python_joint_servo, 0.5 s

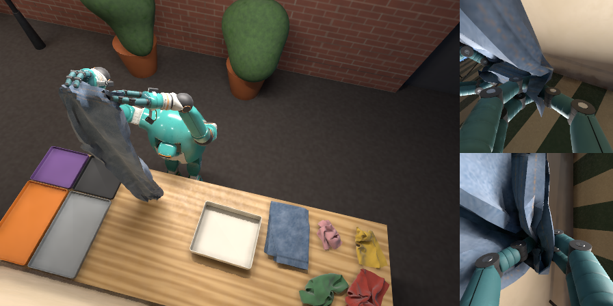R joints 148 49 -47 64 -140 52 -146, 393 -85 1866, 77 26 59, -61 0 79, 1, tips 0 -9 143, 12 10 148, -12 10 149. L joints 144 40 -20 42 -100 49 61, 397 54 1865, 52 -71 47, 53 70 47, 0, tips 0 7 144, 12 -8 146, -12 -4 146. Torso joints 482. Base. Camera 836 486 2483, -48 -6 -87, -23 97 5
right.servo_j([2.581, 0.857, -0.829, 1.110, -2.440, 0.902, -2.543])
right.gripper.move(0.001)
right.move_thumb(0.000, -0.009, 0.143)
right.move_index(0.012, 0.010, 0.148)
right.move_middle(-0.012, 0.010, 0.149)
left.servo_j([2.505, 0.705, -0.342, 0.727, -1.744, 0.855, 1.062])
left.gripper.move(0.000)
left.move_thumb(0.000, 0.007, 0.144)
left.move_index(0.012, -0.008, 0.146)
left.move_middle(-0.012, -0.004, 0.146)
torso.move(0.482)
base.move(0.000, 0.000, 0.000)

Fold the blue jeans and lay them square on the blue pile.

right.servo_j([2.578, 0.857, -0.828, 1.109, -2.443, 0.895, -2.544])
right.gripper.move(0.000)
right.move_thumb(0.000, 0.014, 0.132)
right.move_index(0.012, -0.015, 0.135)
right.move_middle(-0.012, -0.015, 0.136)
left.servo_j([2.502, 0.706, -0.342, 0.731, -1.746, 0.853, 1.064])
left.move_thumb(0.000, -0.015, 0.131)
left.move_index(0.012, 0.010, 0.137)
left.move_middle(-0.012, 0.014, 0.136)
